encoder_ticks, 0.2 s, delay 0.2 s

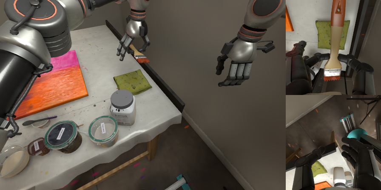R joints 119 55 -109 101 -73 92 37, 501 -298 201, 0 0 -100, -99 -10 0, 44, tips 0 -32 145, 23 30 146, 0 30 146, -23 30 146. L joints 106 0 -110 35 -68 98 -32, 679 42 192, -5 10 -99, 43 -90 -11, 16, tips 0 19 129, 23 -78 145, 0 -14 130, -23 -77 146. Torso joints 648. Base. Camera 130 -1 515, 66 1 -75, 1 -100 0
3405,2673,807,3193,1220,3097,2473,44,0,-32,145,23,30,146,0,30,146,-23,30,146,3258,2044,798,2442,1276,3160,1682,16,0,19,129,23,-78,145,0,-14,130,-23,-77,146,648,0,0,2048

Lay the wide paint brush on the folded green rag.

3405,2674,807,3193,1219,3097,2472,44,0,-32,145,23,30,146,0,30,146,-23,30,146,3258,2043,798,2442,1276,3159,1683,1,0,14,126,23,-78,145,0,-4,124,-23,-77,146,648,4,-7,2046
